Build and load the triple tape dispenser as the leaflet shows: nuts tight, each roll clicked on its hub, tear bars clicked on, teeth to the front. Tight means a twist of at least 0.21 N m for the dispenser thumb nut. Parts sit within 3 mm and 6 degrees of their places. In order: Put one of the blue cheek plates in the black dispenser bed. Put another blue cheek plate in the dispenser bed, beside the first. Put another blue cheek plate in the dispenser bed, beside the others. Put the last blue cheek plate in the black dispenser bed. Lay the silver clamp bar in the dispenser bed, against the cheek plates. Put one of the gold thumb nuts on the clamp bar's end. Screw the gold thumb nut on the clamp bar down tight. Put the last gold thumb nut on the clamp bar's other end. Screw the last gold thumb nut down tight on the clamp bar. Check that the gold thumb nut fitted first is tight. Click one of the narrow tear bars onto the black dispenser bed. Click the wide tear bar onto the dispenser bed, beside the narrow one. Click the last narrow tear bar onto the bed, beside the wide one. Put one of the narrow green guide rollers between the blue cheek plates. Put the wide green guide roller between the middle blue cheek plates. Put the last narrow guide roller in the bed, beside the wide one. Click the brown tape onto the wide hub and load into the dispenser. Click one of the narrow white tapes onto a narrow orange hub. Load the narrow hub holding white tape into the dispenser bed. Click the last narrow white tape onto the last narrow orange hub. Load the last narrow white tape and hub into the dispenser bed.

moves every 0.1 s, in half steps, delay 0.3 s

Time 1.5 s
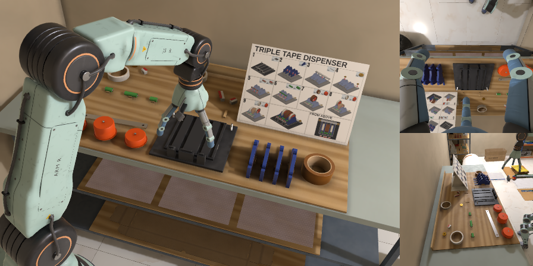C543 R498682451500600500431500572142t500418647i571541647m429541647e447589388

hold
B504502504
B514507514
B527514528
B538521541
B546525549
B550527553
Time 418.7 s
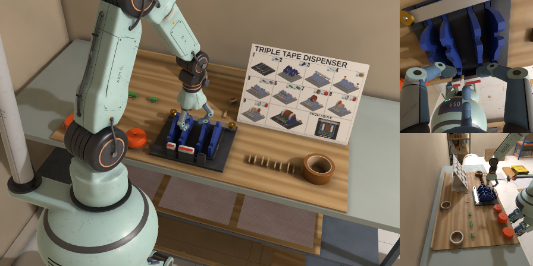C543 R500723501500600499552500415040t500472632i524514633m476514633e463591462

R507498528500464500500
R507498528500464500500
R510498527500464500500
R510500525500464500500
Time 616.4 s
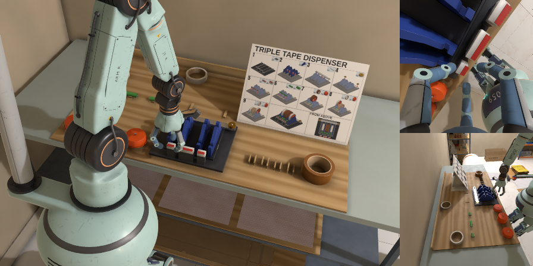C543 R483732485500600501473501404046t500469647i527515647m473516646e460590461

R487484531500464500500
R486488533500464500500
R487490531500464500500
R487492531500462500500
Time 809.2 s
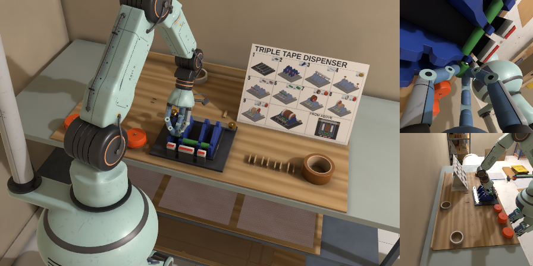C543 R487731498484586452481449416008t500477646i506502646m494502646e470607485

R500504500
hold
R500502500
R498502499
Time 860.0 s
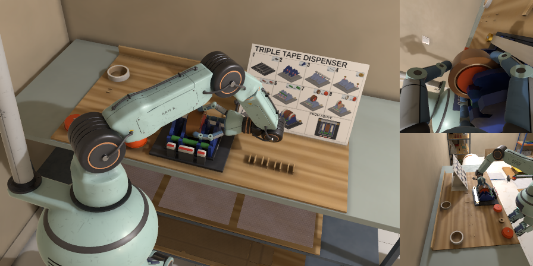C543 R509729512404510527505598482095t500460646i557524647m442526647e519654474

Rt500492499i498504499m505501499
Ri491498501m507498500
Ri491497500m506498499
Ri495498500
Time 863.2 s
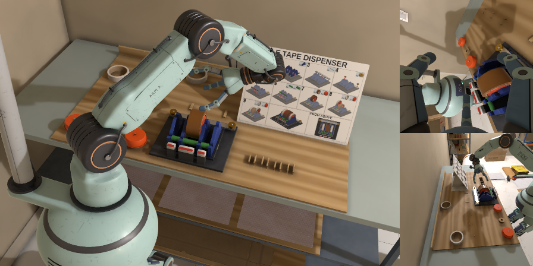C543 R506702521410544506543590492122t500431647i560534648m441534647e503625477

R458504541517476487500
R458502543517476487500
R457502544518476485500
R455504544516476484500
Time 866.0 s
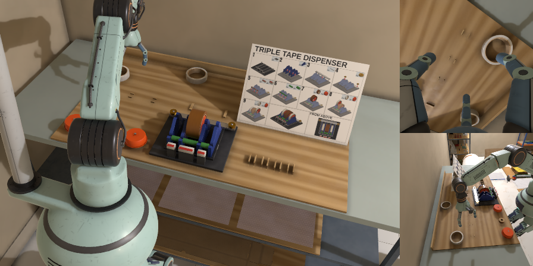C543 R431723590486599494525509596124t500430646i560535647m440535647e443631510

R460550537510488489500
R476556528506494494500
R488548517
R495536509
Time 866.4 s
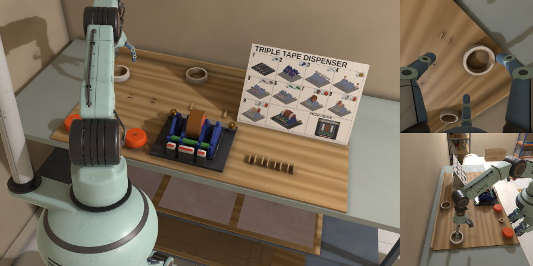C543 R419731601499600503513497599124t500430646i560535647m440535647e433642515

R499518504
hold
hold
hold
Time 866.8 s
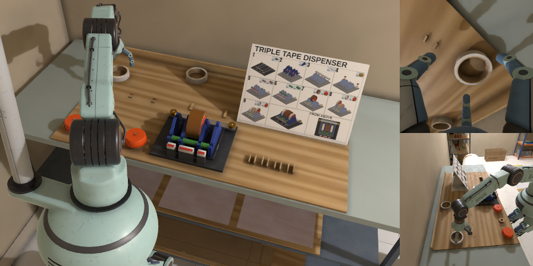C543 R417741604500600505511495599124t500430646i560535647m440535647e430652518

hold
R500506500t500504500i498499500m503498500
R502512501t500511501i490494502m511494502
R503516499t500505501i497498501m503498501
R504516499t500509501i489494501m511494501
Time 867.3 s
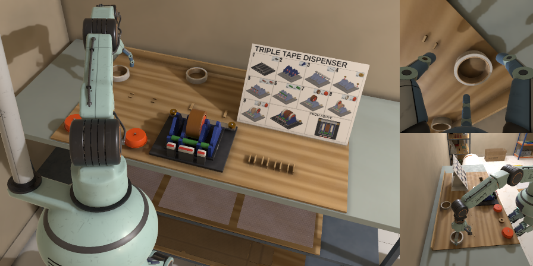C543 R417741604500600505511495599124t500430646i560535647m440535647e430653518

R504518499t500498500i499500500m501499500
R502522501t500504500i492495500m509495500
R501522503t500494499i507504498m493504499
R502520501501498498500
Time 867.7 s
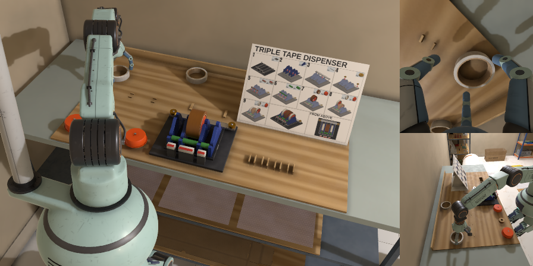C543 R418744604500600505511495599105t500439648i552530648m448530648e430654519

R501518498i508505498m492505498
R498510499500500500500i504503499m496502499
Ri501501500m499501500
hold
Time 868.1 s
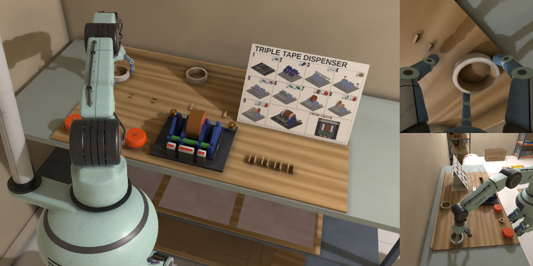C543 R418749604501600505511495599114t500435647i556532647m444532647e430657519

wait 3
Rt500506500i495497500m503498500
hold
Rm503498500
Ri495497500m504498500
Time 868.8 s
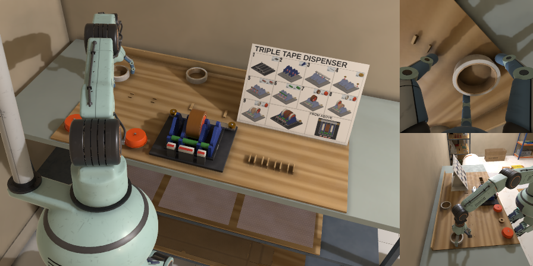C543 R418750604501600505511495599118t500434647i558534646m442533647e430657520

Ri495497500
Rt500496500i495497500m504498500
Ri499500500m504498500
Rt500502500i495497500m505497500
Rt500514500i483491500m516491500
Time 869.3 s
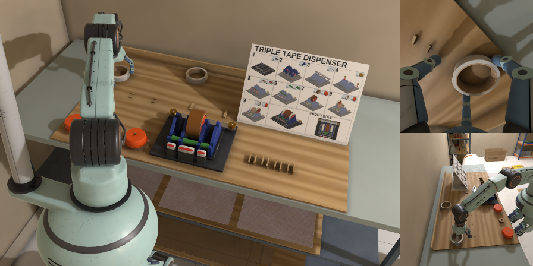C543 R418750604501600505511495599106t500439647i552530646m447531647e430657520

Rt500525499i470483496m529484497
Rt500527497i463480492m537480493
Rt500519497
Rt500509498
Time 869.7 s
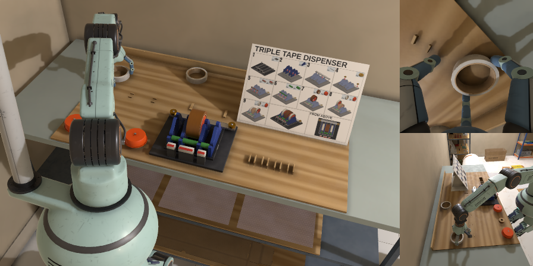C543 R418750604501600505511495599101t500441647i550527646m448528647e430658520

Ri464489492
hold
Ri464490492m537488493
hold
hold
Rm537489493
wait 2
R501484498
R498468493
R494454481
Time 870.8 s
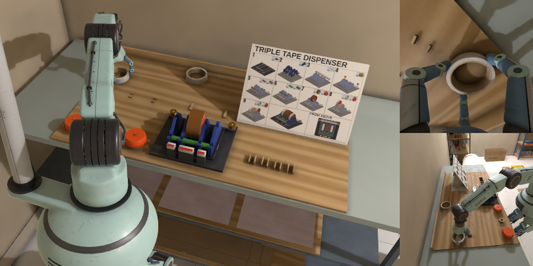C543 R418750604501600505511495599083t500459646i548518647m449521647e430657520

R490448467
R485450451i464491492
R482454441
R480460436498502499500
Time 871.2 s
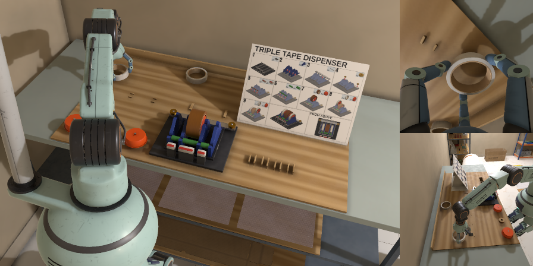C543 R417744602501600505511495599083t500459646i548518647m449521647e430650518

R482470435498504499500
R479480433497510501500
R475488430497514501500i463491492
R474494428498516499500m537490493
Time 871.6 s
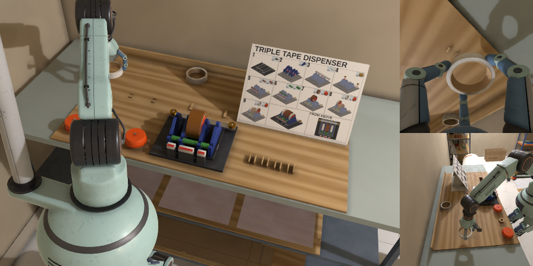C543 R414734590501600506511494599083t500459646i548519647m449521647e429632510

R474494428500516500500
R474496428499516502500
R476496428497516501500
R477496431498516499500
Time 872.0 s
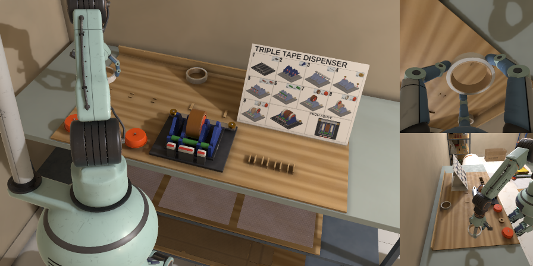C543 R409731575501600505521495598083t500459646i548519647m449521647e427619502

R477494433500516500500m538490493
R475496430497516501500
R475496426497516501500i463492492
R475498430500516500500
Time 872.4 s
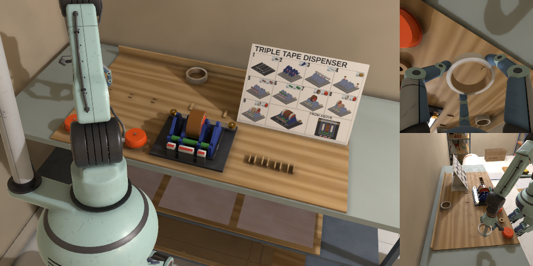C543 R403730559502600505533495594083t500459646i548519647m449521647e426610494

R475498430500516500500t500508499
R477500431497514501500
R477504431497512501500
R479510431
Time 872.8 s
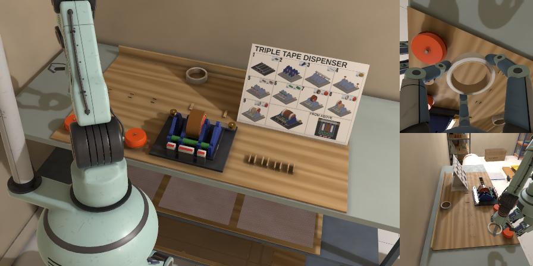C543 R398729544502600505544495590083t500459646i548519647m449521647e424604486

R480514434498502499500
R486512449
R491508465
R496504482
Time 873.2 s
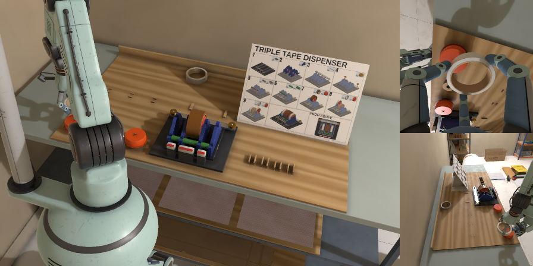C543 R393730528502600504551495586083t500459646i548519647m449521647e422599480

hold
hold
Rm538491492
hold
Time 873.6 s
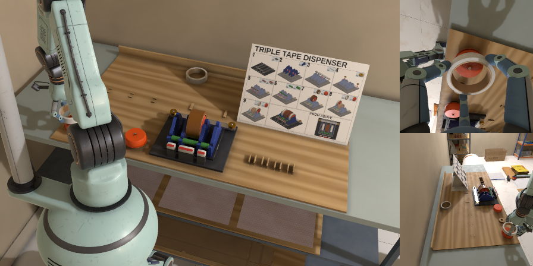C543 R391732520502600504552496585083t500459646i548519647m449521647e420598478

hold
R500502500i462492491
R498506499
R497510501
R497510501
R499512502502500501500
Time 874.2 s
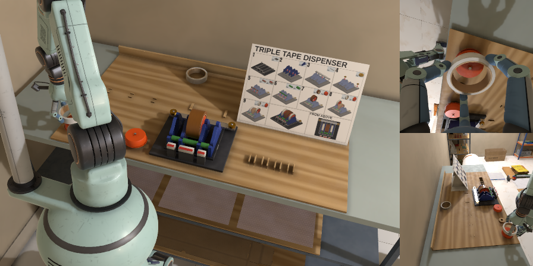C543 R391732520502600504552496585082t500460646i548519647m449521647e420598478

R499512502
R498510499i462493491
R498510499
R498508499m539491492
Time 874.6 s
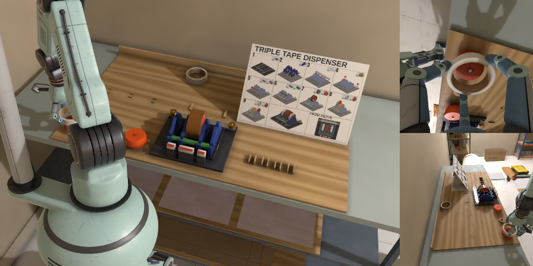C543 R390735520502600504552495586082t500460646i548519647m449521647e419600479

R499508502
R499508502i462492491
R500506500
R500506500
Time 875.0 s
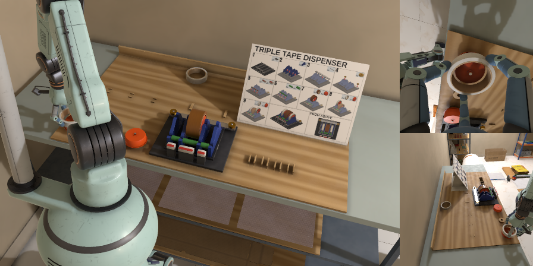C543 R390737520502600504552495585082t500460646i548520647m449521647e418601481

R500506500
R499506502
R499506502
R498508499
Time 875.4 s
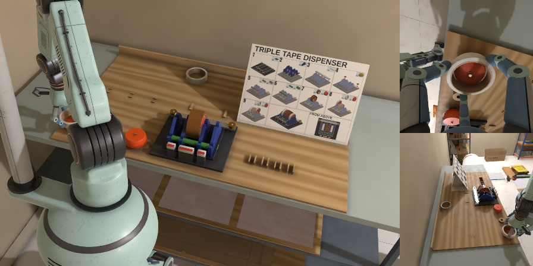C543 R390739521502600504552495585082t500460646i548519647m449521647e418602482

R498508499
R500506500
R500506500t500506498
R498506499m540491492
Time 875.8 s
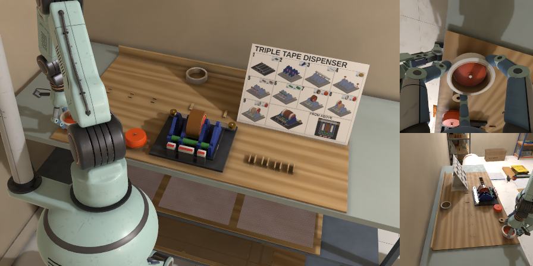C543 R390740521502600504552495585082t500460646i547520647m449522647e417603483

R498508499t500506499
R498508499m540491493
R498508499
R500506500
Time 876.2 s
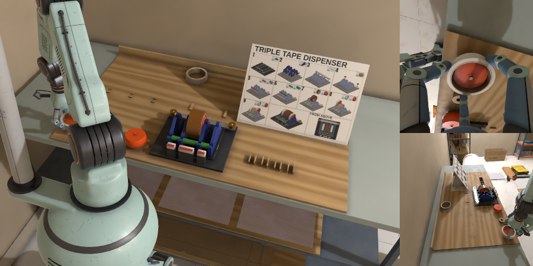C543 R390741521502600504552495585082t500460646i547520647m448522647e417603483

R500506500m540491492
R500508500m541491492
R500508500
hold
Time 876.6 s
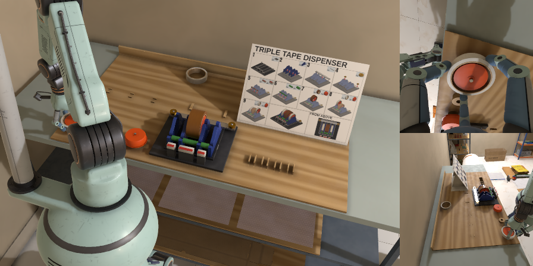C543 R390743521502600504552495585082t500460646i547520647m449522647e416604484

R500500500
Rm540491492
hold
hold
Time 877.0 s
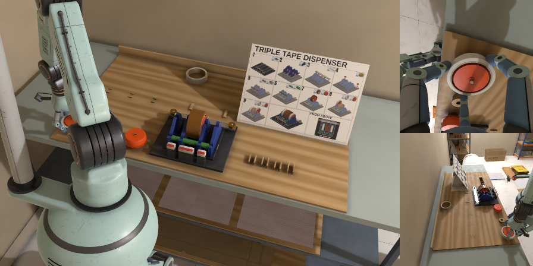C543 R390744520502600504552495585082t500460646i547520647m449522647e416605485

hold
Rm541492492
R497500501t500504499i473492495m530492496
Rt500501500i492498500m509498500
Rt500499500i501501500m499501500
Rt500497500i503502500m497502500
Rt500493500i504503500m497503500
Rt500475500i514513500m487512500
Rt500474501i516515500m481516499
Rt500480500i510511499m487514499
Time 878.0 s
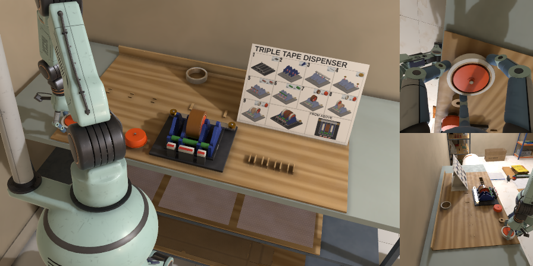C543 R390744521502600504552495585088t500458646i549521647m445523647e416605485

Rt500489499i503505499m498506499
Rm507499500
Rt500497500m508497500
hold
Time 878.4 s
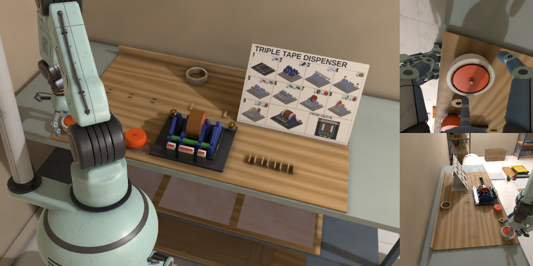C543 R390744521502600504552495585132t500432647i563535647m429539646e416605485

hold
R499500497503498499500
R499502496505496498500
R500504494508496496500
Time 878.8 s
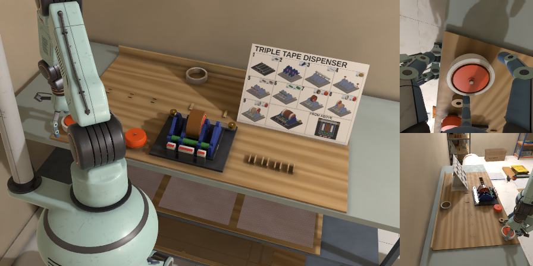C543 R390744521502600504552495585129t500428647i563535646m437536646e416605485

R499506491508494494500
R497506490510494495500
R497504490510494495500
R499504491510494495500
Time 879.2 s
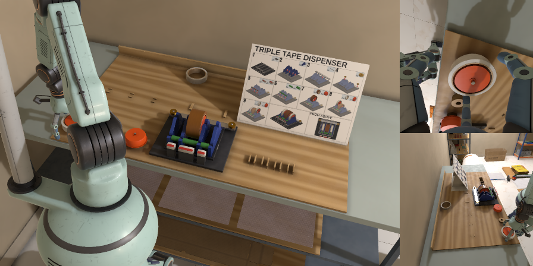C543 R390745520504600509549491587128t500428647i563535646m438536646e415605484

R499504489510492495500
R499504491510492495500
R497504490510494495500
R499506491510494495500
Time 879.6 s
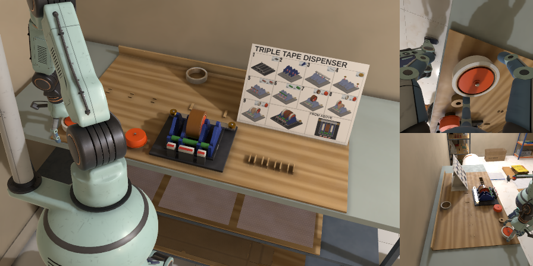C543 R389746518507598516544482588128t500428647i563535646m438536646e412605483

R499504491510494495500
R499504489510494495500
R499504491510492495500
R499506491510492495500
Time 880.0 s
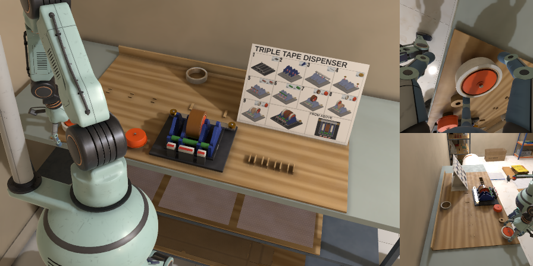C543 R389747516510596524539474588128t500428647i563535646m438536646e409605482

R496506492510494495500
R498504495508496496500
R499502496
R501500498502498501500
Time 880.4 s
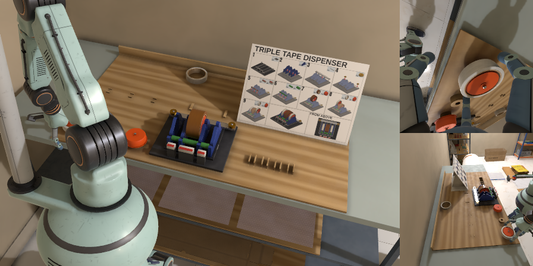C543 R389747514512594532533466588128t500428647i563535646m438536646e406606481

hold
hold
hold
hold
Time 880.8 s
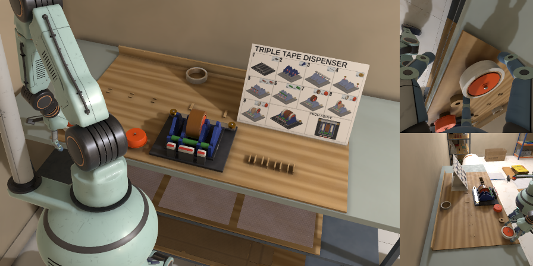C543 R388748514512593535531463588128t500428647i563535646m438536646e404606480

R502500501
Rt500504500i495498500m505497500
R502500501
Ri495498500m505497500
Rt500502500i495497500m505497500
Rt500502500i495497500m505497500
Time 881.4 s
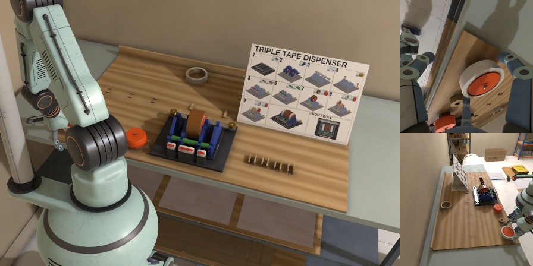C543 R389748514512593535531463588127t500429647i562535646m438535646e404606480

Rt500503500i495497500m505497500
Rt500503500i495497500m505497500
Rt500504500i495497500m505497500
Rt500504500i495497500m501500500
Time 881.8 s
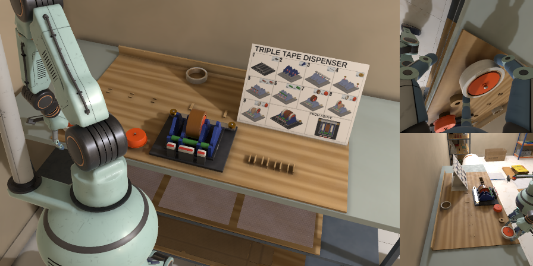C543 R389748514512593535531463588114t500433647i555532646m445532646e404606480

Rt500504500i500500501
Rt500504500
Rt500504500
Rt500504500i500501500
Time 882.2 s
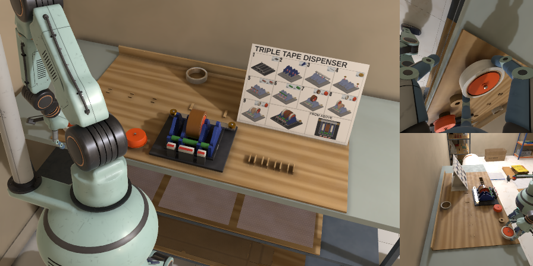C543 R389748514512593535531463588106t500437647i552529646m448530646e404606480

Rt500503500i501501500
Rt500503500
hold
Rt500497500m502499501
Rt500500501i495498500m507497501
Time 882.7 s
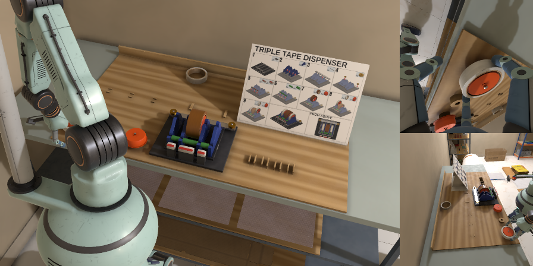C543 R389748514512593535531463588103t500444647i553530647m447530646e404606480

Rt500504500i490495500m511494501
Rt500507500i489494500m512493500
Rt500506499m512494500
hold
Rt500503500i491496500m511496500
hold
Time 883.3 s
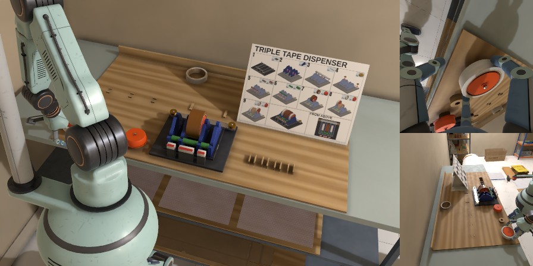C543 R389748514512593535531463587097t500448647i551528647m449528647e404606480

Rt500502500
hold
hold
hold
hold
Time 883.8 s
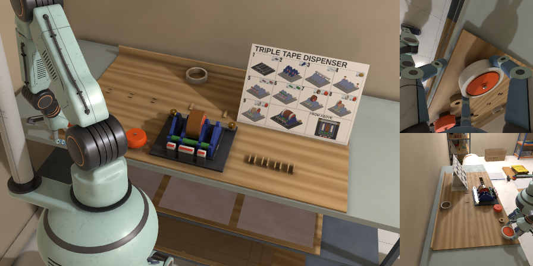C543 R389748514512593535531463587090t500452646i550527647m452526647e404606480

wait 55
R500500500
R500496500
R500492500
R500488500i490497500
R502488501m510497499
R502490501
R500492500
hold
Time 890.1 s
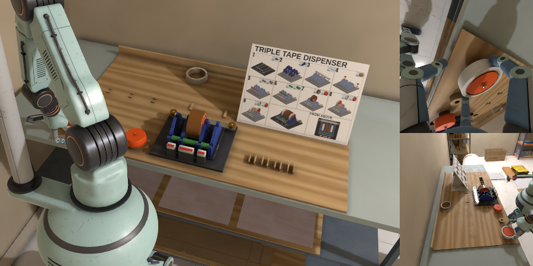C543 R389746514512593535531463588089t500452646i550525647m453524647e405605479

R500498500
hold
hold
hold
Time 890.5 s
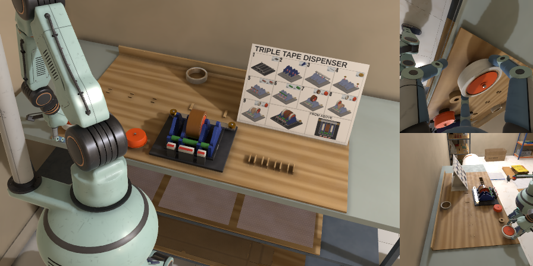C543 R389745514512593535531463588089t500452646i550525647m453523647e406604478

hold
R500490500t500502500i488497500m512497499
R499480502t500505500i483494499m517495499
R499478502t500506499i482493498m518494498
R500478500
R500476500i482496499
R500478500
